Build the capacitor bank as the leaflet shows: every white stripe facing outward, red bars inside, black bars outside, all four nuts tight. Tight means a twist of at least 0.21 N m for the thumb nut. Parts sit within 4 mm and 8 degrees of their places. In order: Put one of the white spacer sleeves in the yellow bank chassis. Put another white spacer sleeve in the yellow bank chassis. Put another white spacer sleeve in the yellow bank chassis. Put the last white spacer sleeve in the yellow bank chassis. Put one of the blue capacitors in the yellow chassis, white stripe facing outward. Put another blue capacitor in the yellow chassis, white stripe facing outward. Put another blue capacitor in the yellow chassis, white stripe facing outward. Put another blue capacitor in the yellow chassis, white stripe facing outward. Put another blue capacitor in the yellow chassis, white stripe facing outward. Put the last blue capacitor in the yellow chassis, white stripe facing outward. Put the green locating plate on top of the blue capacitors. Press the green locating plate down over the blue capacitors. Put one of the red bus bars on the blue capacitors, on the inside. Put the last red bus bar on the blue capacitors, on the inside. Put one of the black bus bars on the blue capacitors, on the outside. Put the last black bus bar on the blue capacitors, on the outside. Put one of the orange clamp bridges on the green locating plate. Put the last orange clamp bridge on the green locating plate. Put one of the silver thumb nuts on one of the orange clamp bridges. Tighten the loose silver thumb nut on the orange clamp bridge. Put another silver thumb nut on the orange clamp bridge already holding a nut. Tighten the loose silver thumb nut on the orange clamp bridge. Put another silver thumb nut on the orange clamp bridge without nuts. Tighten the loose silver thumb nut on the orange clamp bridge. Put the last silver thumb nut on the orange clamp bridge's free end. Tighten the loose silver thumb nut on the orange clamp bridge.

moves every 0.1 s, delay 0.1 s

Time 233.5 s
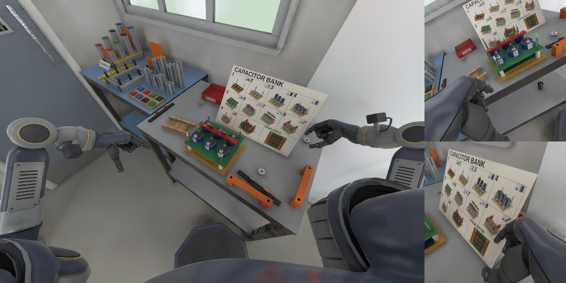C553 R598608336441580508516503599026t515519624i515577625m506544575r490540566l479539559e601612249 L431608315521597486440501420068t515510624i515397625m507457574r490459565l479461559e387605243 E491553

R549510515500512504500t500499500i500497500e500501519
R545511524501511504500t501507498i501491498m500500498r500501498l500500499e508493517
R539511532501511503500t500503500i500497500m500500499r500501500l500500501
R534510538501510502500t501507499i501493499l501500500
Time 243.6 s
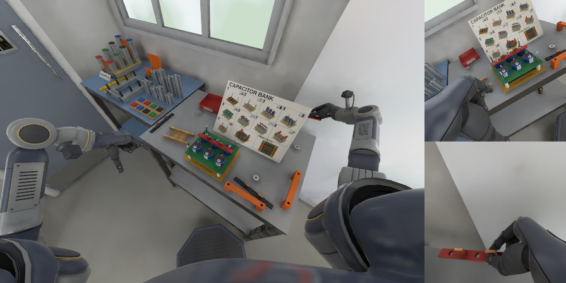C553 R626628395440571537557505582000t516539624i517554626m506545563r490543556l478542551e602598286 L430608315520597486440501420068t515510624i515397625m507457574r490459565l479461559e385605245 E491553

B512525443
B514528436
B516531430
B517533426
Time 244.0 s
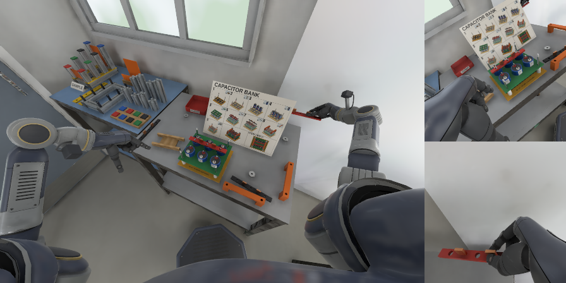C553 R627628395440571537557505582000t516539624i517554626m506545563r490543556l478542551e602598285 L430608315521597486440501420068t515510624i515397625m507457574r490459565l479461559e385605246 E491553

B518534423
B518533422
B517533424
B516532427
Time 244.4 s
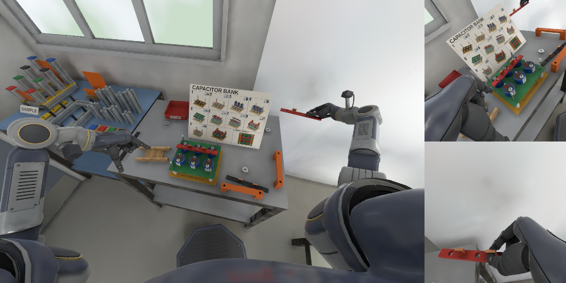C553 R627628395440571537557505582000t516539624i517554626m506545563r490543556l478542551e603598285 L431608315521597486440501420068t515510624i515397625m507457574r490459565l479461559e386605246 E491553

B515530432
B514527439
B512523447
B509519456
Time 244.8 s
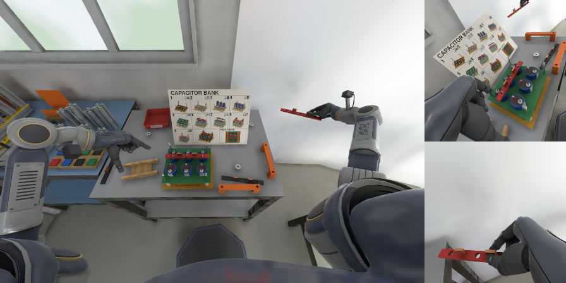C553 R627628395440571537557505582000t516539624i517554626m506545563r490543556l478542551e603598286 L431608315521597486440501420068t515510624i515397625m507457574r490459565l479461559e387605245 E491553

B507514467
B504510479
B502505490
hold
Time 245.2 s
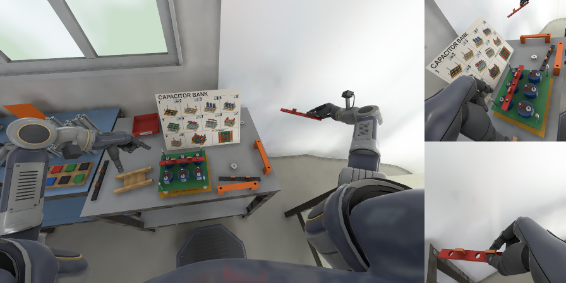C554 R627628395440571537557505582000t516539624i517554626m506545563r490543556l478542551e603598287 L431608314521597486440501420068t515510624i515397625m507457574r490459565l479461559e387605242 E491553

hold
hold
hold
hold
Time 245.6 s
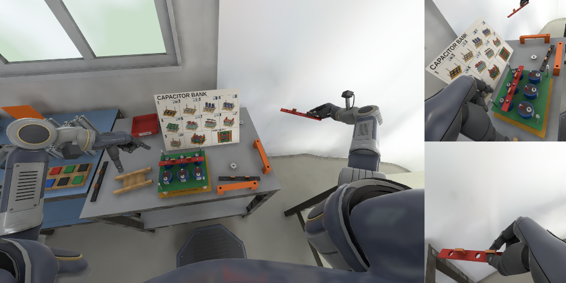C553 R627628395440571537557505582000t516539624i517554626m506545563r490543556l478542551e603598287 L430608314521597486440501420068t515510624i515397625m507457574r490459565l479461559e387605242 E491553

hold
hold
Rt507520492i503481492
hold
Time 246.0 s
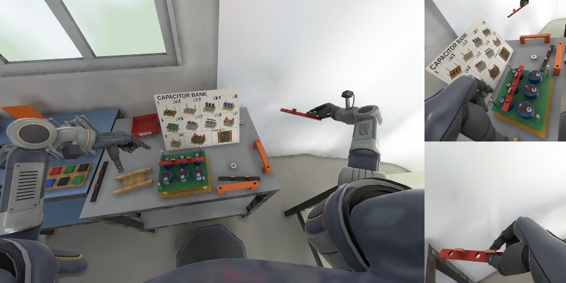C553 R627628395440571537557505582000t516539624i517554626m506545563r490543556l478542551e603598287 L431608314521597486440501420068t515510624i515397625m507457574r490459565l479461559e387605242 E491553

hold
E514507
E540519
Rt502519492 E566532
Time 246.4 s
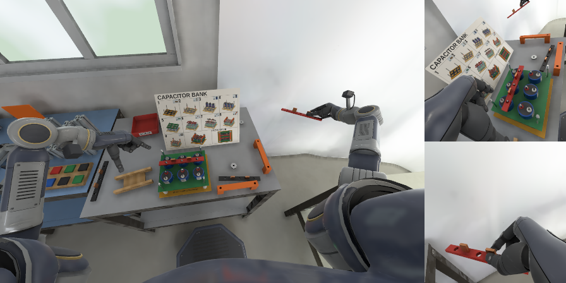C554 R631627392441571539559505581000t520540624i516555626m506545563r490543556l478542551e604598284 L433608317520597485438501421068t515510624i515397625m507457574r490459565l479461559e387605246 E493554

E577537
Rt498519492 E565532
hold
Rt497519492
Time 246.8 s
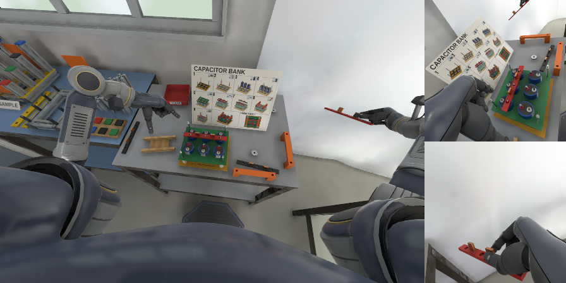C562 R671625349455571554580505560000t522540624i516554626m506545563r490543556l478542551e615596254 L460606334515597480418501443068t515510624i515397625m507457574r490459565l479461559e396603280 E510562

hold
hold
Rt496519492i504480491
hold
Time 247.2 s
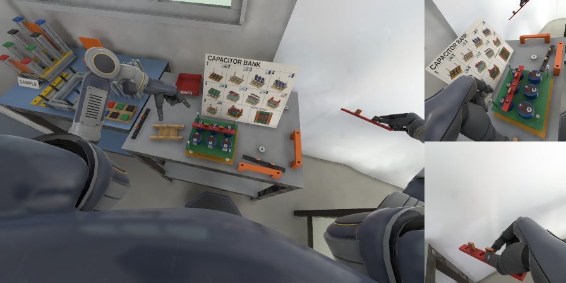C563 R675625343457571556582505557000t521540624i516554626m506545563r490543556l478542551e615595250 L463605336514597480416501446068t515510624i515397625m507457574r490459565l479461559e397602284 E512563

hold
R494498498500498499500
R488497497501496499500t495519492
R483498496501494499500
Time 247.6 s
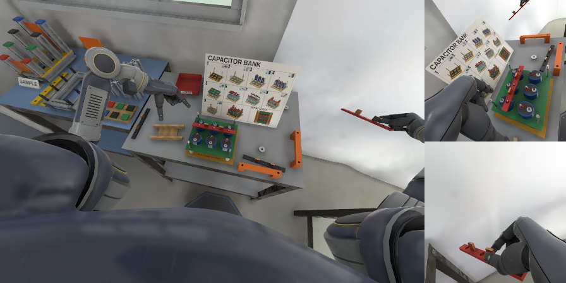C563 R673625342456571555580504559000t521540624i516554626m506545563r490543556l478542551e614597249 L463605336514597480416501446068t515510624i515397625m507457574r490459565l479461559e397602284 E512563

R478497495501493498500
R472497494501491498500
R469496492501489498500t494519492
R467496491501488497500
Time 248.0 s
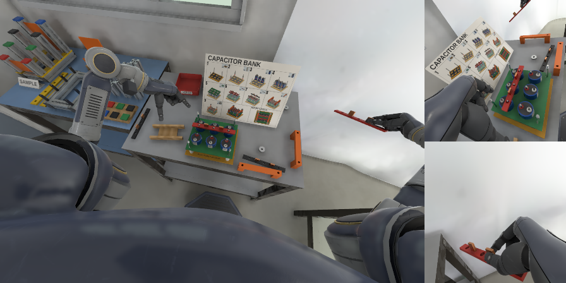C563 R664624340452572550574502568000t520539624i516554626m506545563r490543556l478542551e611602245 L463605336514597480416501446068t515510624i515397625m507457574r490459565l479461559e397602284 E512563

R466497491502488497500
R465498492502487498500e492510490
R466498493502487498500
R466498493502488498500t494520492i504480491
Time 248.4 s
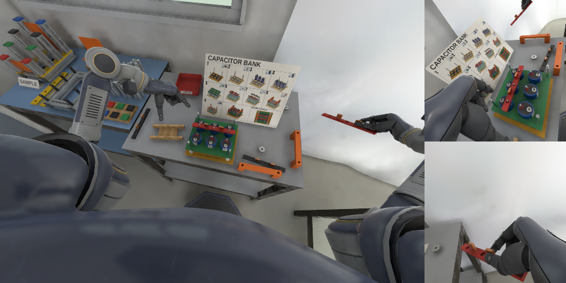C563 R649624337447573543560497580000t519539624i516554626m506545563r490543556l478542551e607608240 L463605336514597480416501446068t515510624i515397625m507457574r490459565l479461559e397602284 E512563

R466498494502488498500
R465497494502488498500
R465497495502488498500
R465498496502489498500t494520491
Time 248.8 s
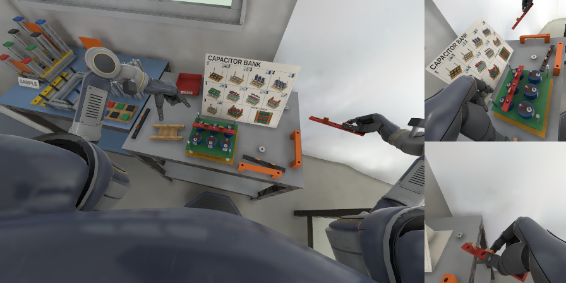C563 R634623334443574535545493589000t518538625i516554625m506545563r490543556l478542551e602612238 L463605336514597480416501446068t515510624i515397625m507457574r490459565l479461559e397602284 E512563

R465498497502490498500e491507496
R465499498502490499500e491507496
R465499499502490499500e490508498
R464501501502491499500e489509500
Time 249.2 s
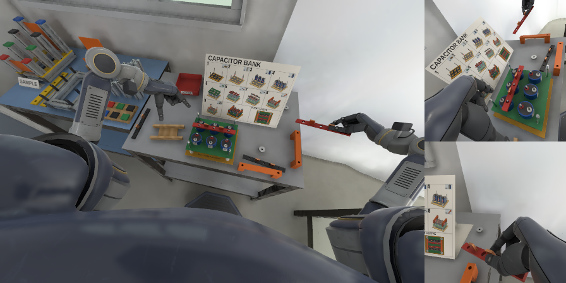C563 R619623333440575528531489595000t518538625i516554625m506545563r490543556l478542551e598616236 L463606336514597480416501446068t515510624i515397625m507457574r490459565l479461559e397603284 E512563

R463503502503491499500e488509500
R464504503503492499500e487508501
R465504505502493499500t494521491
R466505507502494499500
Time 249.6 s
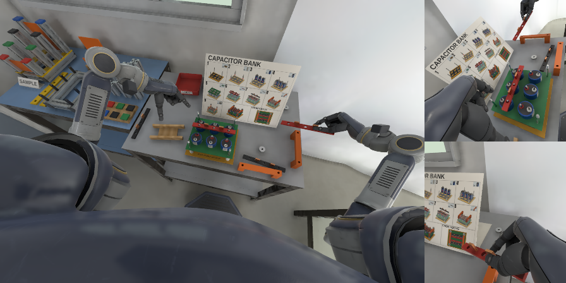C563 R603625334439575523518485597000t518538625i516553625m506545563r490543556l478542551e592620236 L463605336514597480416501446068t515510624i515397625m507457574r490459565l479461559e398602284 E512563

R467505509502494499500
R467505510502494499500
R468506510502495499500
R468507509502496499500t493521491
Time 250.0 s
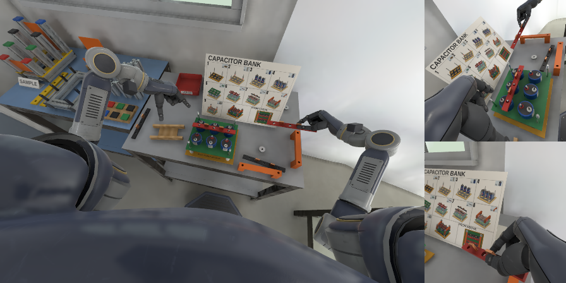C563 R589628338438576519509482598000t517538625i516554625m506545563r490543556l478542551e587623238 L463606336514597480416501446068t515510624i515397625m507457574r490459565l479461559e398602284 E512563

R467508508502496499500e490505501
R470511507502496499500e491504501
R473515507502496499500e490504501
R480519505502497500500
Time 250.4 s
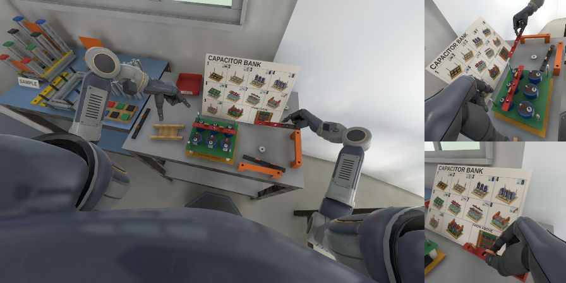C563 R576633342438577517502480598000t517538625i516554625m506545563r490543556l478542551e582625239 L463606336515597480416501446068t515510624i515397625m507457574r490459565l479461559e398602284 E512563

R488521503
R494518501501499500500
R497513500
R500506499
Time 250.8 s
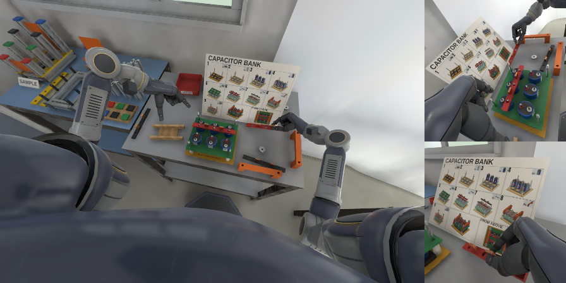C563 R571641343438577517500478598000t516538625i516554625m506545563r490543556l478542551e578626238 L463606336515597480416501446068t515510624i515397625m507457574r490459565l479461559e398603284 E512563

hold
hold
R500499499
hold
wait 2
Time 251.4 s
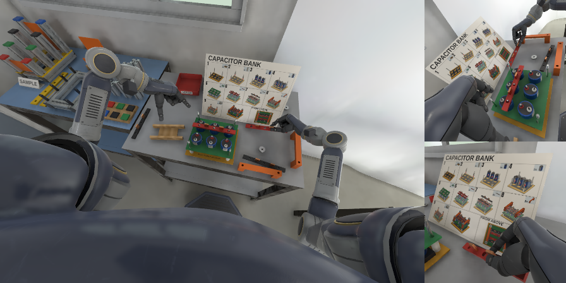C563 R570643344438577517500478598000t516538625i516554625m506545563r490543556l478542551e578626238 L463606336515597480416501446068t515510624i515397625m507457574r490459565l479461559e398603284 E512563

R501499499
hold
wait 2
R501502498495501502500
R502504498490502503500
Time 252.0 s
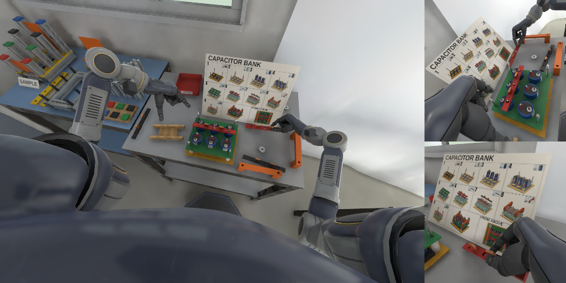C563 R571643344438577516500479598000t516538625i516554625m506545563r490543556l478542551e579626239 L463606336515597480416501446068t515510624i515397625m507457574r490459565l479461559e398603284 E512563

R502506499489503504500
R502507500489503505500
R502510499489502505500
R502512498490502504500
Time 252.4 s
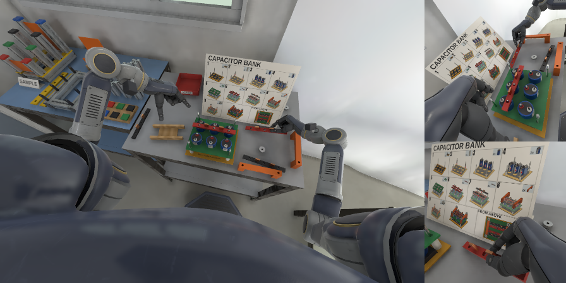C563 R571646343433574506505496600000t515538625i516553625m506545563r490543556l478542551e583624242 L463606336515597480416501446068t515510624i515397625m507457574r490459565l479461559e398603284 E512563

R500513499493502502500
R500513499
R499514499499500500500
R499513499
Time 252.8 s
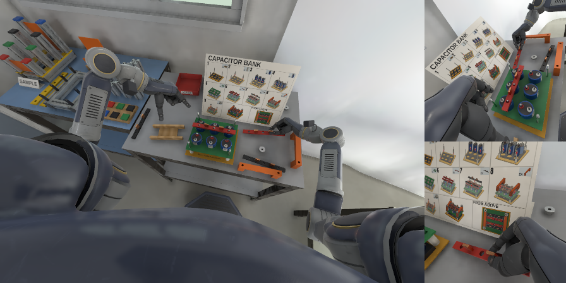C563 R572652343432573501507505600000t511538624i516553625m506545563r490543556l478542551e583624243 L463606336515597480416501446068t515510624i515397625m507457574r490459565l479461559e398603284 E512563

R500507499
R500502499t504521492
Rt508520492i503484493
R500499499
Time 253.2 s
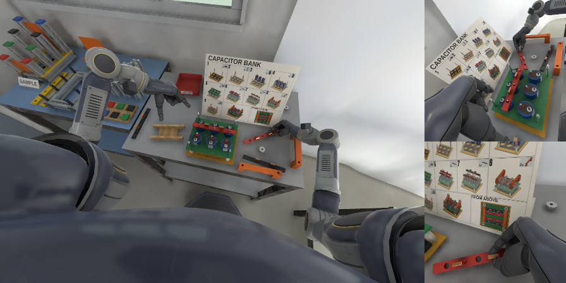C563 R571655343431573501507506600000t504541623i517550624m506545563r490543556l478542551e583624243 L463606336515597480416501446068t515510624i515397625m507457574r490459565l479461559e398603284 E512563

R500499499t511517494i502488495
R500502499t511513496i501491497
R501506499t512511497i501493497
R501508499t512510497i501494497
